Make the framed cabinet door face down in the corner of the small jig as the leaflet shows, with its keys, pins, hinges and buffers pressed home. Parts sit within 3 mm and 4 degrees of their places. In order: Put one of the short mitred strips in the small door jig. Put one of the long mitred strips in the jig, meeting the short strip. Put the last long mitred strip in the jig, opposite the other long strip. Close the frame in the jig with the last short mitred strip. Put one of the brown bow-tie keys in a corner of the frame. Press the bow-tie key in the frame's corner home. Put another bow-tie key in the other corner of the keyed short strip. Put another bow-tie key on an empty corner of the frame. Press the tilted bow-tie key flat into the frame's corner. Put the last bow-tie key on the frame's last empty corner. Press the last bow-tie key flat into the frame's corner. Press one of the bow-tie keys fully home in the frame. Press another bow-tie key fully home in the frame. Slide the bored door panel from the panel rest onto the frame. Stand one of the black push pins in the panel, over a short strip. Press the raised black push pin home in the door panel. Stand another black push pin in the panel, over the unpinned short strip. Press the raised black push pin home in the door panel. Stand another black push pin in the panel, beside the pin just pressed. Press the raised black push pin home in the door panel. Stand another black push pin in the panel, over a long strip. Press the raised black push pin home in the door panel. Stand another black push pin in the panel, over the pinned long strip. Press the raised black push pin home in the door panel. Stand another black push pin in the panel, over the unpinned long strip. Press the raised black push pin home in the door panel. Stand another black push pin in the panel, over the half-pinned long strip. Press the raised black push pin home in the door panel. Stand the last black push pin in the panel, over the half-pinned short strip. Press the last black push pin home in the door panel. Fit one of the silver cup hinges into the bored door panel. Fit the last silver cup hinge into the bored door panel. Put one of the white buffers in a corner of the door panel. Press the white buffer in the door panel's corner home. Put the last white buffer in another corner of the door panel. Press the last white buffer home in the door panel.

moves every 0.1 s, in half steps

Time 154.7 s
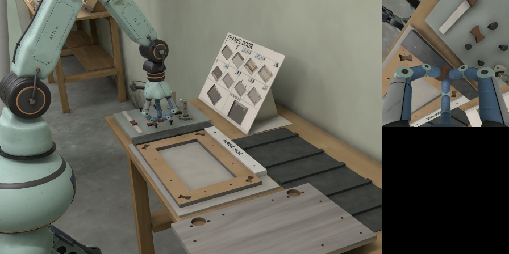C523 R465655625500600500575500566016t500482633i512509631m488508631e420526592

R560500483500478500500
R557498490500478498500
R556500494501476498500
R555502498505476495500
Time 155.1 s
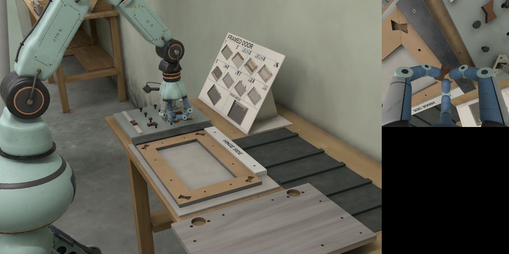C523 R478655622500600501562499578016t500482633i512509631m488508631e426529592

R553508499510476491500
R552518501512476491500
R550524504512476491500
R547524505512478491500
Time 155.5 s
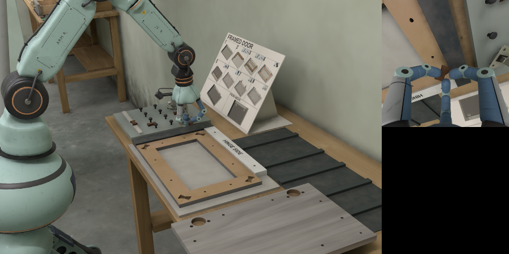C523 R488658623504600508548491587016t500482633i512509631m488508631e432534591

R538522505511482493500
R532518502507486494500i500498500
R521514503505490495500
R511506503
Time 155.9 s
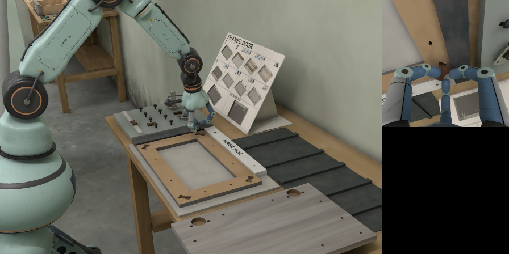C523 R497662624507598516535483592016t500482633i512509631m488508631e437538591

hold
R500500498
hold
R500500500
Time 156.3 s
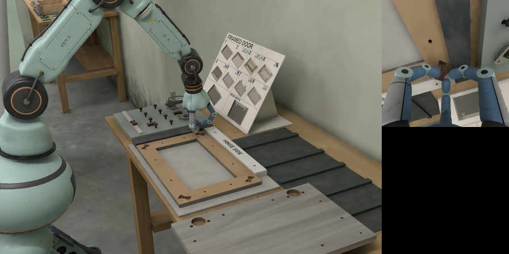C523 R497663624508598516535482592016t500482633i512509631m488508631e437538591

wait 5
R500502498
R501506498
R501508498500500502500
R501510498
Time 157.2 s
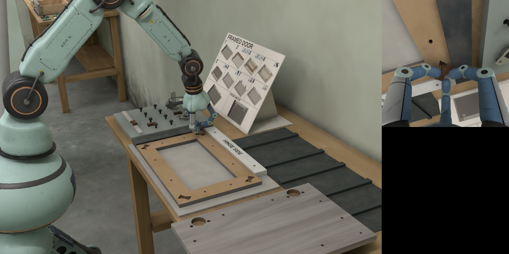C523 R497664624507598516535482592016t500482633i512509631m488508631e437539591

R503510497
R504510499
R502510500502500501500
R501508498
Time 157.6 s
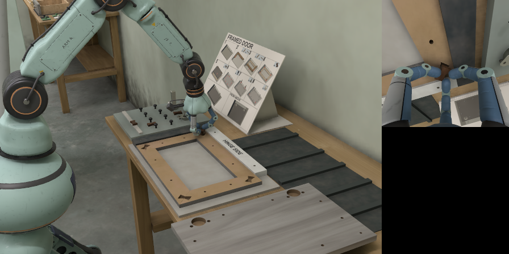C523 R498666623506598517535482592016t500482633i512509631m488508631e439540591

R501506498
hold
R500502502
hold
hold
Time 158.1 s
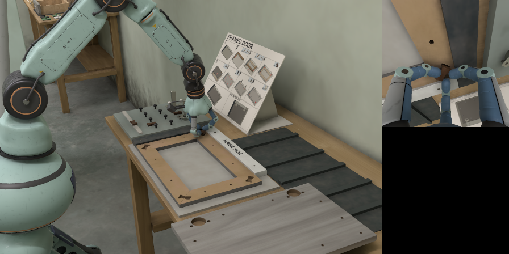C523 R498667623506598517535482592016t500482633i512509631m488508631e440541591

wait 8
R498502500
hold
R500502500498500500500
R500502500
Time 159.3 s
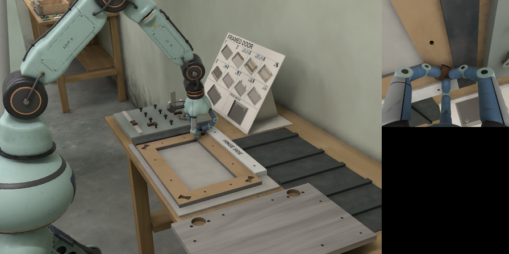C523 R498667623506598517535482592016t500482633i512509631m488508631e440541591

hold
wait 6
R500502500
hold
R500502498
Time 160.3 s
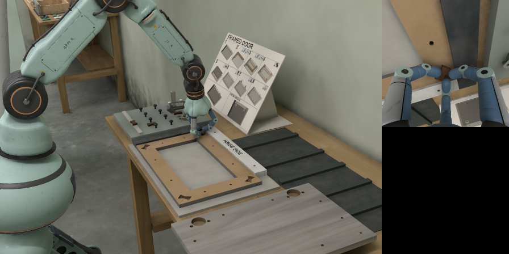C523 R498668623506598516535482592016t500482633i512509631m488508631e440541591

R500502498
R500502500
R500502502
R500502502
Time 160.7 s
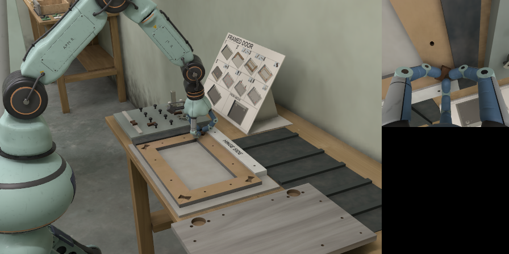C523 R498668623506598517535482592016t500482632i512509631m488509631e440541591

R500500500
Ri499498499
hold
hold
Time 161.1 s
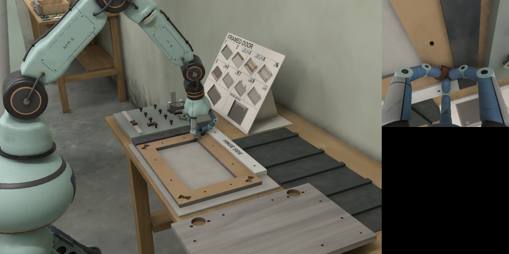C523 R498668623506598516535482592016t500482632i512509631m488509631e440541591

Rm501498499
hold
Rm500498500
R500500502i500498500
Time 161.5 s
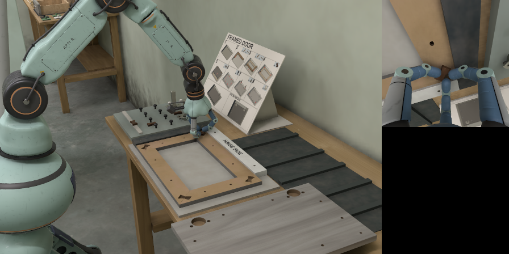C523 R498668623506598516535482592015t500482632i512509631m489508631e440541591

hold
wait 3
Rt500502499i501499500m499499500
Rt500499500i504500501m496501501
Rt500495500i508502501m492503501
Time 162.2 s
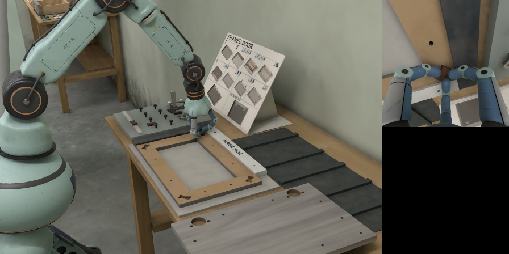C523 R498668623506598517535482592016t500482633i512509631m488509631e440541591

Rt500494500i508503501m491503501
Ri507503501m493503501
hold
Ri501501500m499501500
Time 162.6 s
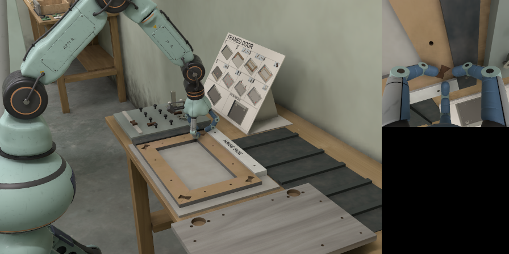C523 R498668623506598517535482592032t500476632i520512632m479512632e440541591

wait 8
R498498500t500505500i496498500m504498500
R498496500
R500496500t500505500i496498500m504498500
R500496500t500503500i496497500m504497500
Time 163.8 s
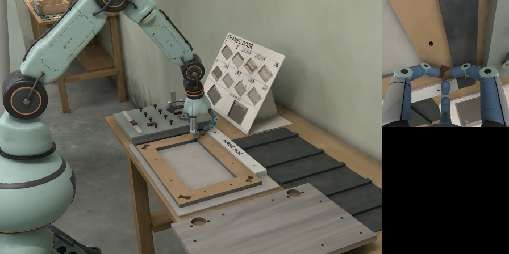C523 R498667623506598517535482592023t500481632i517510632m483510632e440541591

R500496500t500503500i496497500m504497500
R500498500t500503500i496497500m504497500
R502500500t500504500i496498500m504498500
R504502501t500504500i496498500m504498500
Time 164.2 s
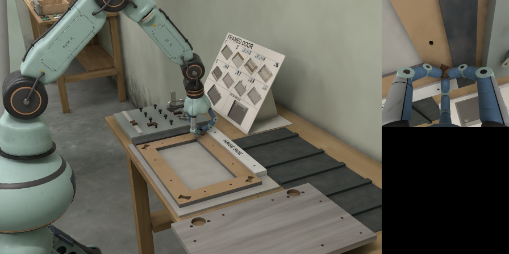C523 R498667623506598517535482592014t500485633i513507632m487507633e439541591

Rt500504500i496498500m504498500
R502504501t500504500i496498500m504498500
Rt500504500i496498500m504498500
Rt500505500i496497500m504497500
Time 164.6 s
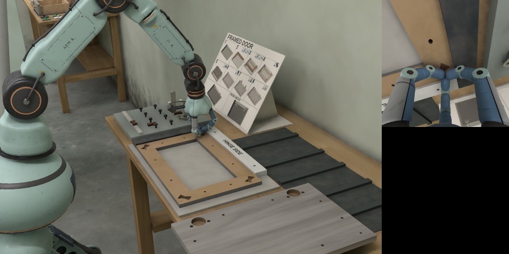C523 R498667623506598516535482592004t500490632i508505633m492505633e440541591

Rt500505500i496497500m504497500
Rt500505500i496498500m504498500
Rt500503498i496498497m504498497
Rt500505497i493496495m507496495
Rt500505496
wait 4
R500502500
R500504500
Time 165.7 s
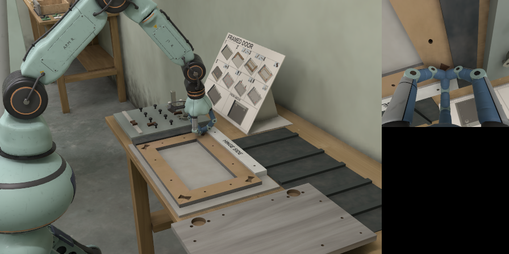C523 R498667623506598517535482592000t500493633i506504634m493503634e440541591

R500504500
hold
R500502500
R500504500
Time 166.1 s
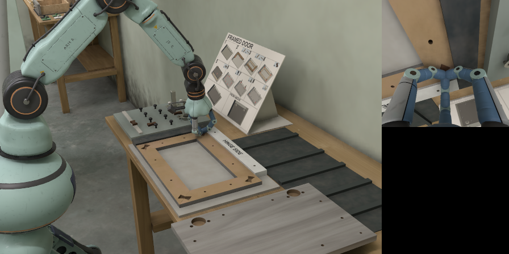C523 R498668623506598517535482592000t500493633i506504634m493503634e440542592

R500504500
R500500500
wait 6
R500504500
R500508500
